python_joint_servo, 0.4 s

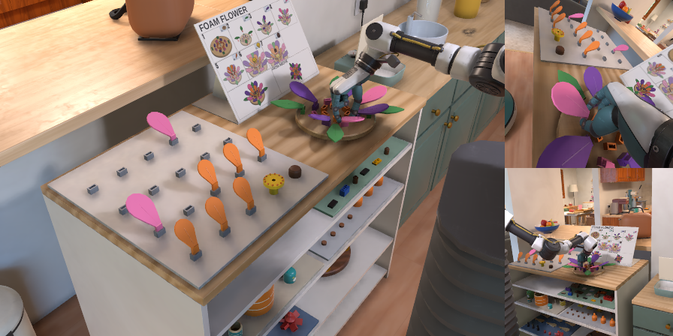R joints 18 48 72 82 -77 -50, 446 -463 47, -9 18 -98, 79 61 4, 9, tips 15 30 124, 16 63 126, 6 45 62, -10 43 56, -22 42 51. Torso joints 397. Base. Camera 157 745 774, 35 -73 -59, -91 -42 -2
arm.servo_j([0.309, 0.842, 1.258, 1.438, -1.350, -0.869])
arm.gripper.move(0.009)
arm.move_thumb(0.015, 0.030, 0.124)
arm.move_index(0.016, 0.063, 0.126)
arm.move_middle(0.006, 0.045, 0.062)
arm.move_ring(-0.010, 0.043, 0.056)
arm.move_little(-0.022, 0.042, 0.051)
torso.move(0.397)
base.move(0.000, 0.000, 0.000)

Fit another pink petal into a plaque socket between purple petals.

arm.servo_j([0.309, 0.841, 1.258, 1.437, -1.349, -0.870])
arm.gripper.move(0.017)
arm.move_thumb(0.015, 0.024, 0.124)
arm.move_index(0.015, 0.069, 0.126)
arm.move_middle(0.006, 0.043, 0.072)
arm.move_ring(-0.010, 0.042, 0.062)
arm.move_little(-0.022, 0.041, 0.056)
